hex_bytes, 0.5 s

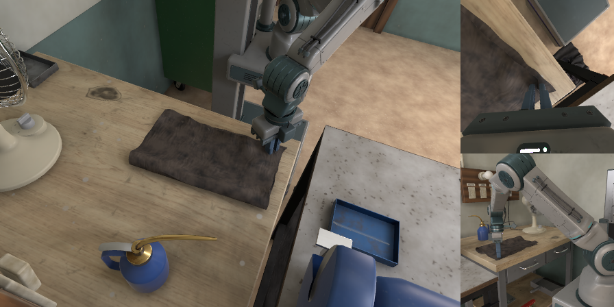R 153 574 464, 8 100 5, 84 -10 54, 9. Camera 590, 6 79 60, 100 -8 0

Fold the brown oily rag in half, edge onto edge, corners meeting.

8047A8802800800800FFF
